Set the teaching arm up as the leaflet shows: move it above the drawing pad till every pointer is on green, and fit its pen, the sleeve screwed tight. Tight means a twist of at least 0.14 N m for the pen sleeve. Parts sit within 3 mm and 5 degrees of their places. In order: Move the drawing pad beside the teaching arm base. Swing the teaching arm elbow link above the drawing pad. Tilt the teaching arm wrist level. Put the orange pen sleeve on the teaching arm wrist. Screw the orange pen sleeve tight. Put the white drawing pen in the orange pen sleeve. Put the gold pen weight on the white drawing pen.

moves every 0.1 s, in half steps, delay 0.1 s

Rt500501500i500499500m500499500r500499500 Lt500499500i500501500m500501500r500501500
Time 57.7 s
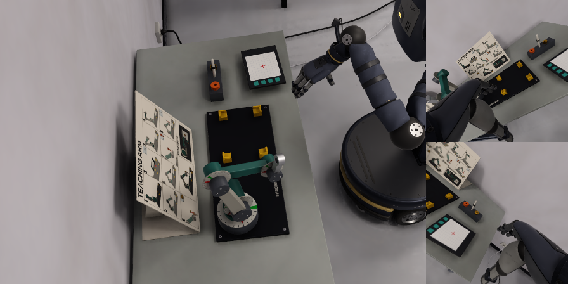C554 R514837649500600500401500485096t515488623i521606624m504606625r487607622l472604602e569834711 L541843535500600500599500515096t515512623i521394624m504394625r487393622l472396602e601832476

R506512501497500500500t500509501i500491501m500491500r500491500l500493504 L503510510503498500500t500491501i500509501m500509500r500509500l500507504
R514530501494500499500t500511501i500487501m500488500r500488500l500491505 L508524529506498501500t500489501i500513501m500512500r500512500l500509505
R525548503492502496500t500515501i500486501m500488500r500488500l501491504 L513542551508496501500t500485501i500514501m500512500r500512500l501509504
R532560505489502496500t500513500i500488500m500488500r500488500l501490504 L517554566511494501500t500487500i500512500m500512500r500512500l501510504
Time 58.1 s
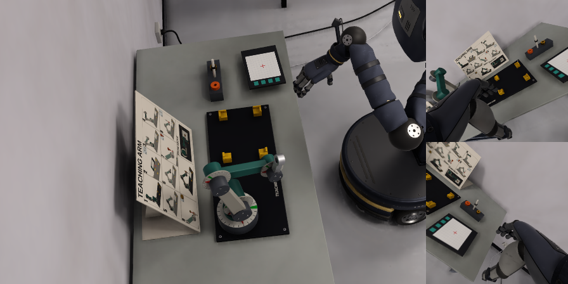C554 R516841649500600498401500485083t515497624i521595625m504597625r488597622l472597606e571836713 L542846540500600503599500516084t515503624i521405625m504403625r487403622l472403606e600834477

R537570504487502497500t500513500i500488500m500488500r500488500l500492503 L520564576513492503500t500487500i500512500m500512500r500512500l501508503
R539574504485502497500t500513500i500489500m500488500r500488500l500487502 L521568580514492501500t500487500i500511500m500512500r500512500l500513502
R541576503485502497500t500511500i500490500m500488500r500488500l500487501 L521568580514492501500t500489500i500510500m500512500r500512500l500513501
R544578503486502496500t500504500i500499500m500499500r500494500l500493500 L521564580514492501500t500496500i500501500m500501500r500506500l500507499
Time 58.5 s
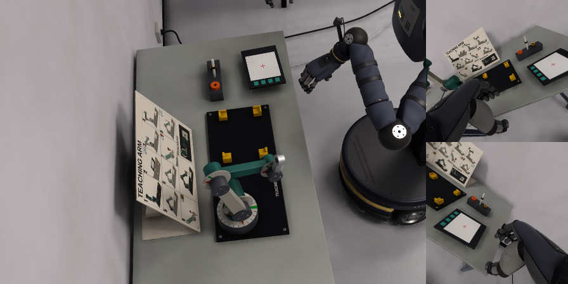C554 R525857649503599488401501487053t515513624i521580626m504582625r488583622l472584610e583840722 L547861557498599513598499522054t515487624i521420626m504418625r488417622l473416610e595843483

R542578504486500496500t501513498i500494499m500498499r500495500l500497499 L520564582515492503500t501487498i500506499m500502499r500505500l500503499
R539576504485500497500t500499500i500498500m500499500 L519566580515492503500t500502500i500501500m500501500
R538572503486502496500t500509499i500492499m500494499 L519566577514492501500t500492499i500507499m500505499e486552550
R535566502487502497500t499496501i500500501m500497501 L519562575511494501500t499504501i500500501m500503501
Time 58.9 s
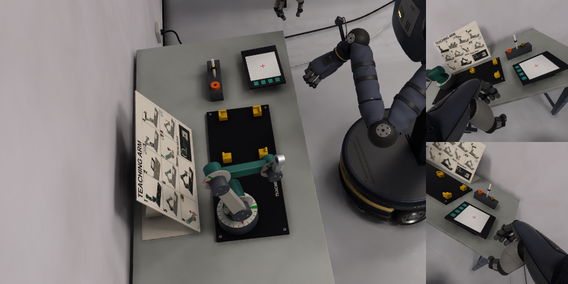C554 R534874649505597477401502487041t515521624i521575625m504579625r488576622l473578609e598839731 L551875575495597523596498528042t516480624i521424625m504421625r488423622l473422609e590856494

R527554501490502498500t500506500i500497500m500499500 L516550561511494501500t500494500i500503500m500501500
R521542501493500498500t500496500i500503500m500499500 L512534544508496501500t500503500i500498500m500501500
R513526500494500499500t500497500m500499500 L507520525504498502500t500502500m500501500
R506510501
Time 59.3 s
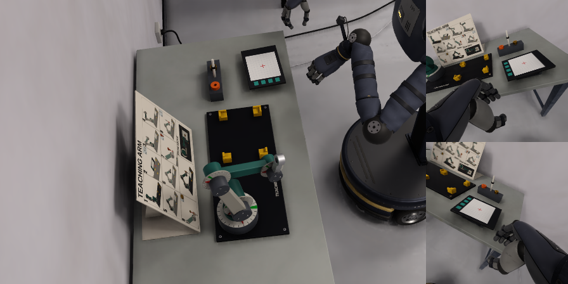C554 R539885649507595471401503488038t515522624i521574625m504576625r488576622l473578609e606834734 L554884587494595530595497531039t515479624i521426625m504424625r488424622l473422609e589865504

hold
hold
Lt500501500
L500500500 B500500506
B500500521
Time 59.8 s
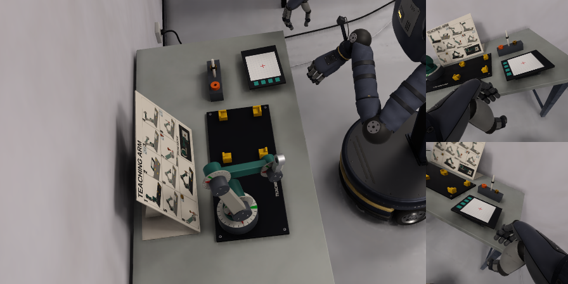C554 R540885649507595470401503488042t515519624i521576625m504575625r488576622l473578609e606833735 L554885587493595530595497531042t515481624i521425625m504424625r488424622l473422609e589866505

R500498497 B500500536
L499500496 B500500540
R499500496 B500500531
B501500515
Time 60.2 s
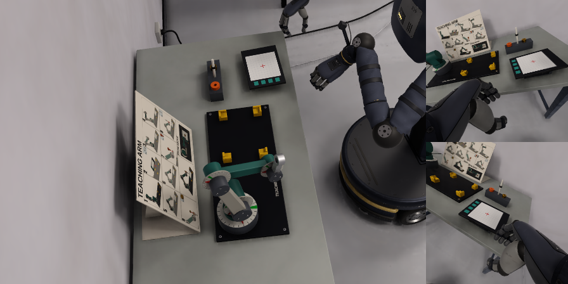C554 R536885639509595471402503479042t515519624i521576625m504575625r488576622l473578609e595833730 L556885579491595529592497539042t515482624i521425625m504424625r488424622l473422609e598866499

R501500504 B509500502
L501500504 B522500498
B536500499
B548500500
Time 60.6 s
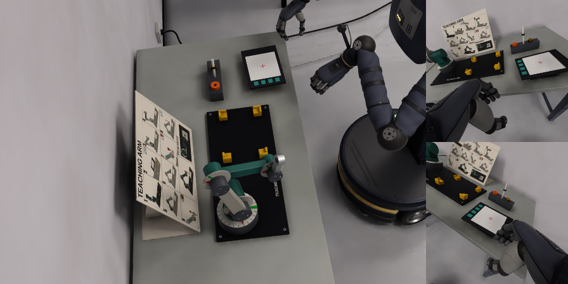C554 R532884635509595471403502477042t515518624i521576625m504575625r488576622l473578609e588833727 L553884576489595529591498542042t515482624i521425625m504424625r488424622l473422609e596866497

L492504496502500499500 B556500500
B559500499
B557500499
B552500500
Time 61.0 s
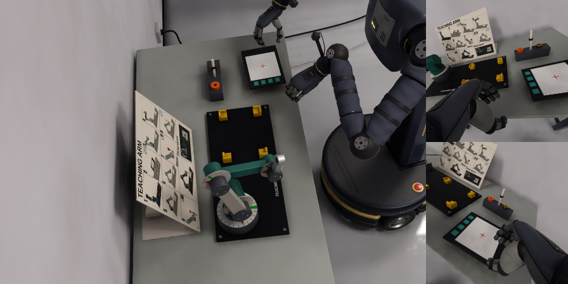C554 R508885629510595471403503477042t515518624i521576625m504575625r488576622l473578609e565833721 L530885569490595529591497542042t515482624i521425625m504424625r488424622l473422609e574866491

B543500500
B530500500
B515500500
R508496504 B504500494
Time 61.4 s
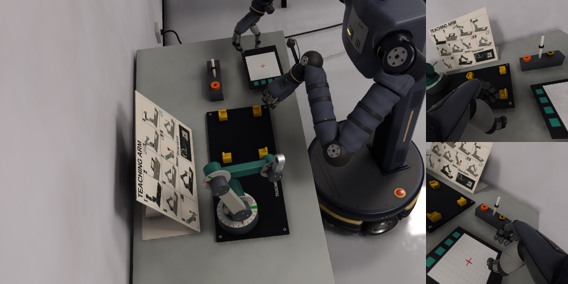C554 R490885624510595471403504477042t515518624i521576625m504575625r488576622l473578609e547833716 L511885564490595529591496542042t515482624i521425625m504424625r488424622l473422609e556866486

B500500479
B499500461
R498502504 L497500503 B500500449
B500500446
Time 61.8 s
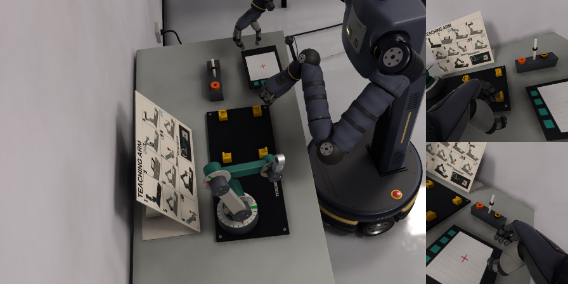C554 R492885631508595470402503483042t515518624i521576625m504575625r488576622l473578609e554833719 L510885570491595530593497536042t515482624i521425625m504424625r488424622l473422609e549866489

B500500454
B500500470
R502498496
R498500494 L499502496
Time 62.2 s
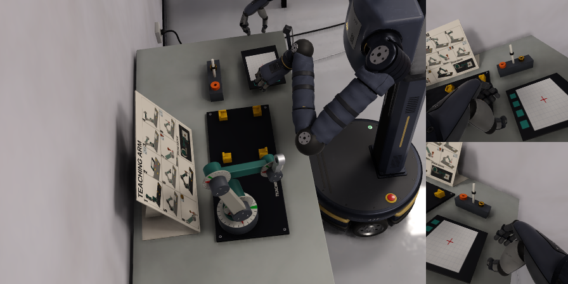C554 R498885647504595469400503496042t515518624i521576625m504575625r488576622l473578609e572832726 L507885584496595531597497523042t515482624i521425625m504424625r488424622l473422609e535866498

hold
hold
hold
hold
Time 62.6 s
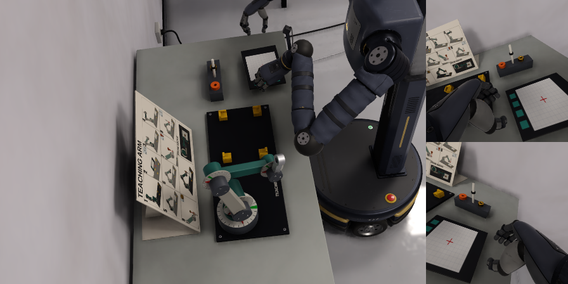C554 R498885646504595470400503496042t515518624i521576625m504575625r488576622l473578609e572833726 L507885583496595531597497523042t515482624i521425625m504424625r488424622l473422609e535866498

hold
R500520497 L500520500
R501540494 L498540501
R499554493 L497554503
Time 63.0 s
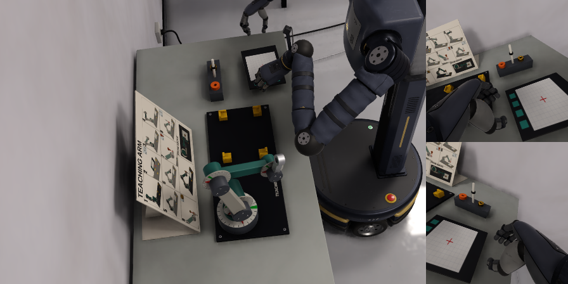C554 R498887646504595470400503496042t515518624i521576625m504575625r488576622l473578609e572834725 L507887584496595531597497523042t515482624i521425625m504424625r488424622l473422609e536867498

R499560493 L497558503
R501556492 L500554503
R502544493 L501542504e512512498
R504528489 L499526508e501504504
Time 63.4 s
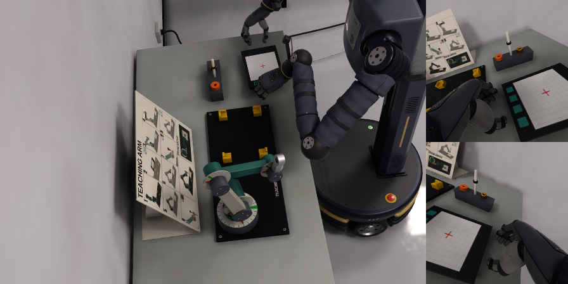C554 R498899645504595469400503496042t515518624i521576625m504575625r488576622l473578609e571841724 L507899584496595531597497523042t515482624i521425625m504424625r488424622l473422609e541871497

R501512486 L499514514
R502504483 L498504517
R502500483 L498500517
R501500489
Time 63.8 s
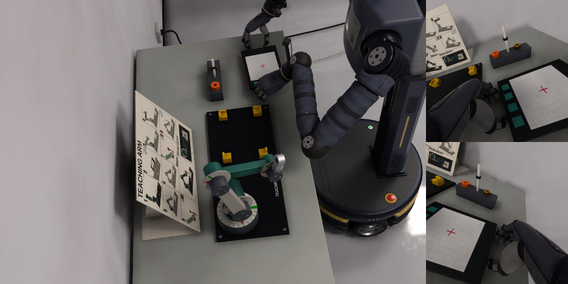C554 R499903642504595469400503496042t515519624i521576625m504575625r488576622l473578609e570846722 L506902587496595531597497523042t515482624i521425625m504424625r488424622l473422609e540873499

R502498493 L499496506
R503484495t503500501 L499484506
R503470495 L499470506t503500501i501500501
R502460493t504499501i501499501 L501458504t504500501
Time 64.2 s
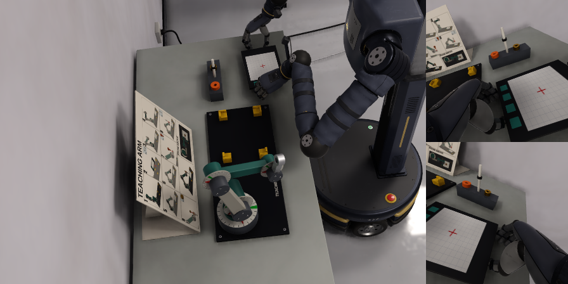C554 R499902641504595470400503497042t513519624i520576625m504575625r488576622l473578609e569846722 L506901588496595530597497524042t513481624i520424625m504424625r488424622l473422609e540873500

R502458493t504499500i502499501 L501454504i502501501
R502462493t505499500 L501460504t505501500i502501500
R502470493 L502470506
R502482493t505499500 L501482507t506501500
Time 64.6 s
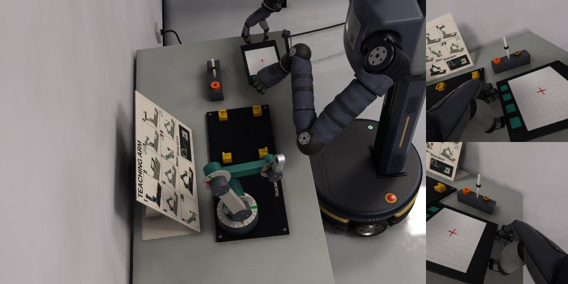C554 R499894641504595470400503497042t513518625i520575626m504575625r488576622l473578609e569843723 L506893587496595530597497524042t513481625i520424626m504424625r488424622l473422609e537870501

hold
Rt506499500 Lt506501500i502501500
hold
R502496490i502499499 L498496501t506501500
R497496471t507500500 L493496482t507501500e504488476
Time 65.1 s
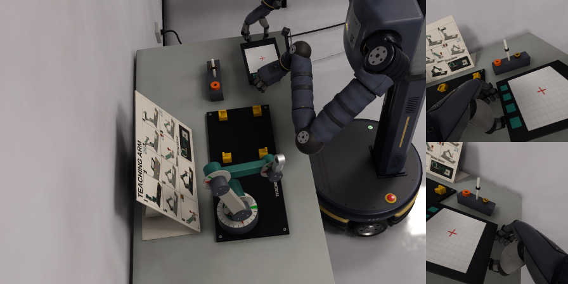C554 R498892641504595470400503497042t513518624i521575626m504575625r488576622l473578609e569842723 L506891588496595530597497524042t514482624i521425626m504424625r488424622l473422609e536870502

R492496445 L486498460e514482453
R484498420500500500500i502500500 L478500438e529478431
R479498407500502500500 L473500422503504500500i501500499
R478498400t507500500 L472498415t507500501
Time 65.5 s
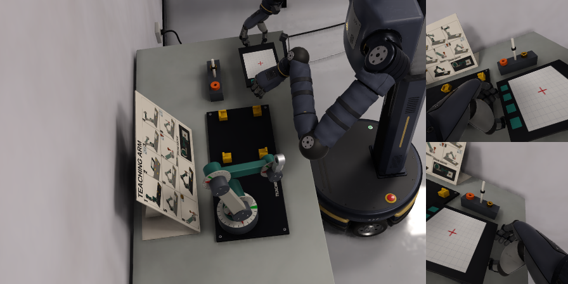C554 R496892633504595471400503497042t514518624i521575625m504575625r488576622l473578609e561853717 L503892579496595530597497524043t514482624i521425626m504424625r488424622l473422609e540866492

R480498398497502500500 L474498413503504500500
R481498400 L474498413
R481496400i501499500 L474498413501504502500t507500500
R480498398498502501500t507499501 L474498413i501500501e553452439
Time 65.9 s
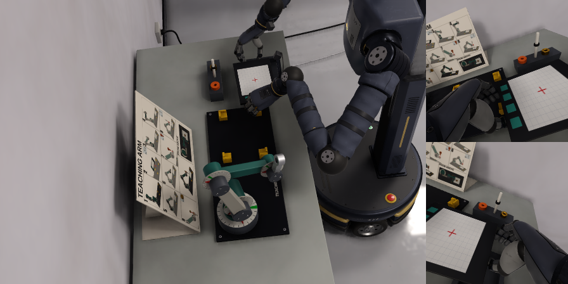C554 R491892613504595470400504499042t515519624i522576625m504575625r488576622l473578609e546868699 L497892559497595530598496522043t514482625i521425625m504424625r488424622l473422609e552859474

R478500397 L474496413501504502500
R480498398 L472496415503504500500t507500500
R480498398498502501500i500499500 L472496415
R481500400 L473498416501504502500
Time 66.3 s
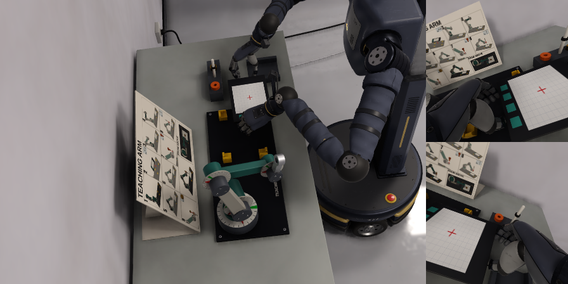C554 R485892593503595470400503501042t515518625i522575625m504575625r488576622l473578609e533873680 L491892538498595530598496519042t515481624i521424626m504424625r488424622l473422609e564849462

R480502403498502501500i500500501e458490416 L475500418t508500500
R484506413e459478430 L478506428
R487512426e463472448 L481512441503502500500
R491516441497500500500e469472461 L485516456t507501501
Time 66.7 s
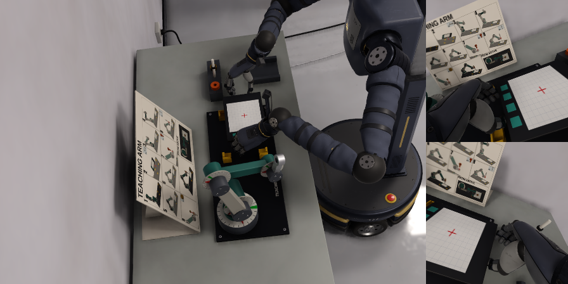C554 R481894574502596471400503503042t515518625i521575626m504575625r488576622l473578609e524872663 L485893519498595530598497518042t515481624i521424626m504424625r488424622l473422609e573842456

R494514454e476474470 L490514469
R497508471t507500500e488486482 L496508488i501501500
Ri501500499e497494493 L500500503
Lt507501500
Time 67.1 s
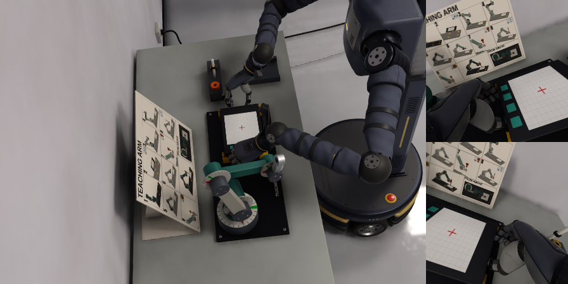C554 R478897565502596471400503503042t515518625i521575626m504575625r488576622l473578609e519867657 L483897510498595531598496517042t515481625i521424626m504424625r488424622l473422609e575841455

hold
Li500501499
Rt508499500 L499498508
R503504495 L498504510t507501499
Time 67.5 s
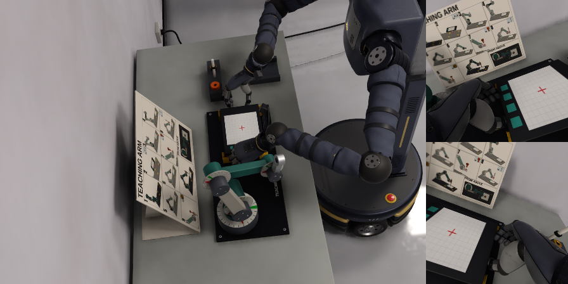C554 R478897565502596471400503503042t515519625i521576625m504575625r488576622l473578609e519866657 L483897510498595530598496517042t515482625i521425625m504424625r488424622l473422609e575840455

R503514495498502501500i500499500 L499512511501502502500
R503516495 L499514511
R504512492497500500500 L499512508
R502510493 L500510510i501501501
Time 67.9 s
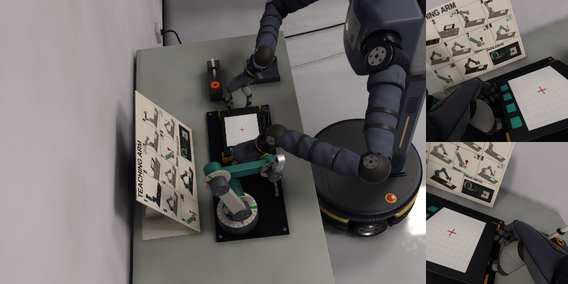C554 R479900565502596471400503504042t515518624i521575625m504575625r488576622l473578609e520867657 L482900510498595530599497517043t515482624i521425625m504424625r488424622l473422609e575841456

R502510493 L500510510t507500501
L500506510
Rt508500500
hold
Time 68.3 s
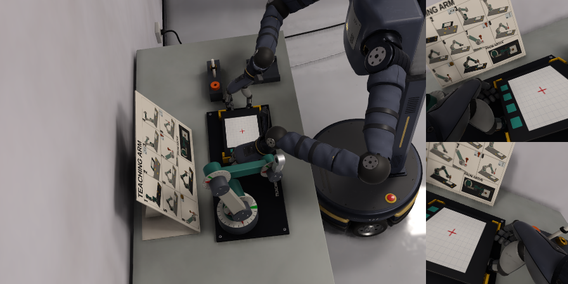C554 R479902565502595470400503503042t515518624i521575625m504575625r488576622l473578609e521868657 L482902510498595530599497517042t515482624i521425626m504424625r488424622l473422609e575842456

Ri501500501 L500500510i501500500
Rt508496500i501504501m500504500r500504500l500503500 Lt507503500i500496500m500497500r500497500l500497500
R502500499t508494500i501506501m500505500r500505500l500504500 L501500504t508508500i500492500m500494500r500494500l500494500
R502500506t508493500i501507500l500504500 L500498497t508509500i500491500
R500498513t507493500i501506500 L501498489t507509500i500492500
R501494517i500501499 L503496485t505508500i500498500
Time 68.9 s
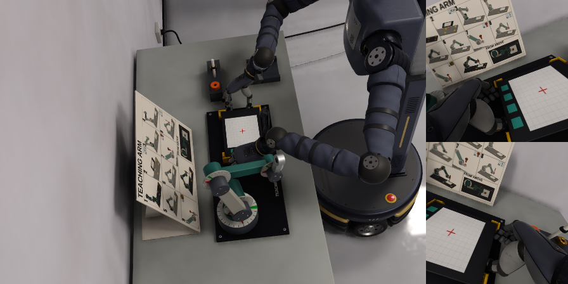C554 R478902566502595470400503503048t517516624i522580626m504580625r488580622l472582609e521868658 L482902510498595531599497516051t517485624i521419626m504419625r488419622l473417609e575842456

R501476514t502495500 L506478488t502506500i500501500
R500456510t497500500i499498500 L504458492t497501500i500502500
R499440506498494504500t494502500 L499440493498504501500t494497500i500502500
R498434504495486509500t494503500e491480518 L501428492498508501500t494496500
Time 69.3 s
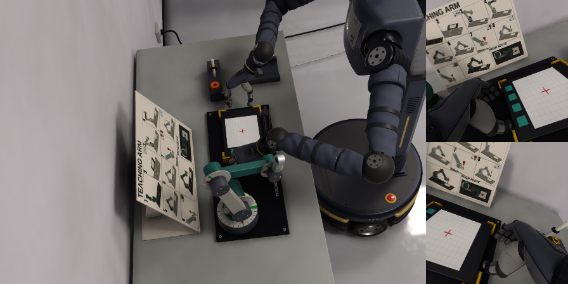C554 R479897568502595469400503503055t522510624i522581625m504580625r488581622l472582609e520866661 L483897507498595531599497516060t521493624i521417626m504418625r487418622l473416609e577839455

R500448500493478513500 L505418493498514501500
R505468496491474518500 L511414494497522503500t498498500
R503476495489472519500t499501500 L514412492497526503500
R501480494489472519500 L514410492497530503500
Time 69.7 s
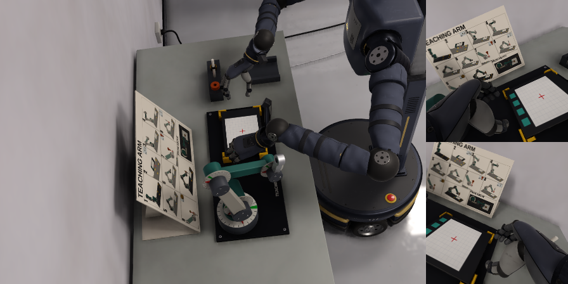C554 R479886568497593465401493489052t516513624i521580626m504580625r488581622l472582609e519863666 L484880505499596529600499506056t515489624i521418626m504418625r488418622l473416609e580833453

R501480494489470519500 L512410490496532501500
R503482495489470519500 L514410489494532502500
R503480495489472519500 L514410489495530504500
R502482496489472519500 L513412487497530503500
